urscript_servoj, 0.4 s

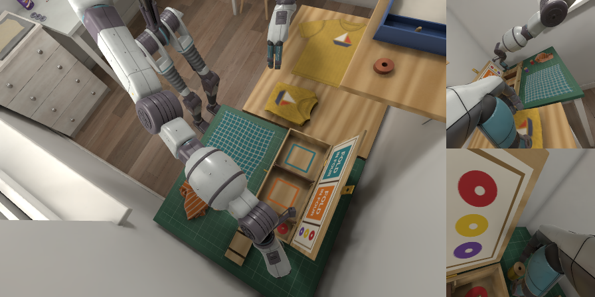R joints 73 21 -20 33 8 -56 35, 977 -488 845, 0 1 -100, 81 -58 0, 24, tips 21 27 154, 22 88 155, 9 54 93. L joints 51 46 -40 124 64 -70 -3, 564 82 1003, 4 -8 -100, -50 86 -9, 56, tips 21 -20 153, 30 -96 155, 6 -96 154. Torso joints 525. Base. Camera 878 -437 1666, -34 16 -93, 76 62 -17
servoj([1.2714, 0.3578, -0.3404, 0.5709, 0.1335, -0.9690, 0.6091]) # right
rq_move(204) # right
set_thumb([0.021, 0.027, 0.154]) # right
set_index([0.022, 0.088, 0.155]) # right
set_middle([0.009, 0.054, 0.093]) # right
servoj([0.8903, 0.8021, -0.6999, 2.1728, 1.1220, -1.2180, -0.0565]) # left
rq_move(135) # left
set_thumb([0.021, -0.020, 0.153]) # left
set_index([0.030, -0.096, 0.155]) # left
set_middle([0.006, -0.096, 0.154]) # left
set_torso([0.525])
set_base([0.000, 0.000, 0.0000])

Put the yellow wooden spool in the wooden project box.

rq_move(227) # right
set_thumb([0.022, 0.035, 0.154]) # right
set_index([0.023, 0.081, 0.155]) # right
set_index([0.030, -0.095, 0.155]) # left
set_middle([0.006, -0.096, 0.155]) # left
set_base([0.000, 0.000, 0.0002])
